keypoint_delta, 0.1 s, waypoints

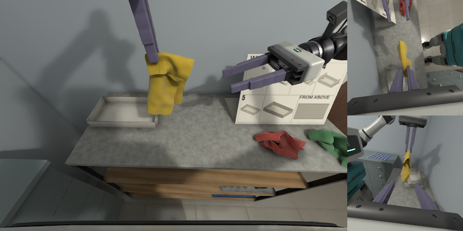R 167 192 309, -92 39 2, 3 1 100, 70. L -50 124 313, 16 99 1, -2 1 -100, 13. Base. Head 0 49. Camera 1353, 0 75 66, 100 0 0

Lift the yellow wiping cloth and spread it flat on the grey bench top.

R512548500494487501494488501 L499500501500499504500500492 B500500500 E501500
